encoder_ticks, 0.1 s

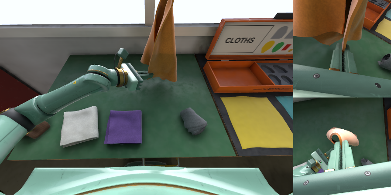R joints 136 18 -88 84 140 -119 102, 536 -61 1210, 40 0 -92, 9 -100 4, 4. L joints 55 37 -60 121 55 -46 28, 503 -12 944, 47 -80 -37, -86 -51 0, 3. Torso joints 258. Base. Head 0 57. Camera 170 0 1279, 54 0 -84, 0 -100 0
3592,2257,1049,3009,3644,691,3207,4,2677,2467,1369,3426,2676,1524,2367,3,258,0,0,2048,2049,2699

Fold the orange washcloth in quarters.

3591,2261,1049,3015,3642,698,3216,6,2685,2471,1367,3429,2689,1517,2367,0,258,0,0,2048,2050,2698
